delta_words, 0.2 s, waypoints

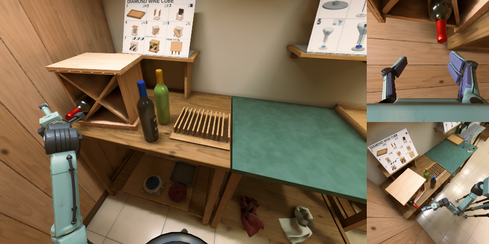R -509 330 440, -69 19 69, 22 97 -6, 94. Base. Camera 508, 0 63 78, 100 0 0

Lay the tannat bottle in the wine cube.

R right 20 tipnear 2 cw 6 tipright 7 B500500500
